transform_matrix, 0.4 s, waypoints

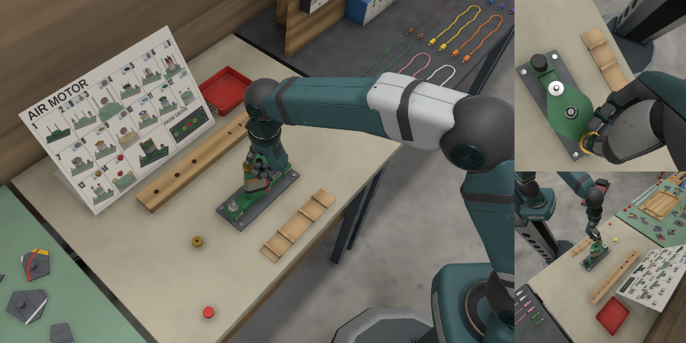R 504 -344 168, 54 -27 -80, -71 36 -60, 6, tips 15 39 124, 21 59 124, 4 60 124. Base. Camera 514 238 964, -2 -58 -82, -100 3 0
matrix: -0.454 -0.712 0.536 0.504 -0.891 0.362 -0.273 -0.344 0.000 -0.601 -0.799 0.168; gripper: 0.006; thumb: 0.015 0.039 0.124; index: 0.021 0.059 0.124; middle: 0.004 0.060 0.124
base: 0.000 0.000 0.000

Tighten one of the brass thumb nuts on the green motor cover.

matrix: 0.119 -0.793 0.597 0.506 -0.993 -0.095 0.072 -0.349 0.000 -0.601 -0.799 0.172; gripper: 0.018; thumb: 0.015 0.029 0.124; index: 0.021 0.066 0.124; middle: 0.004 0.067 0.125
